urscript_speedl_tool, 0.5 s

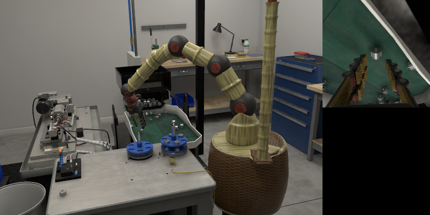R -164 678 1776, 17 91 39, -92 0 40, 38. Base. Camera 690, -1 31 95, 100 4 0

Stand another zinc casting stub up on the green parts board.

speedl(in_tool([0.009, -0.001, 0.020, 0.01, 0.00, 0.02]), a=5)
rq_move(182)
set_base([0.000, 0.000, 0.000])
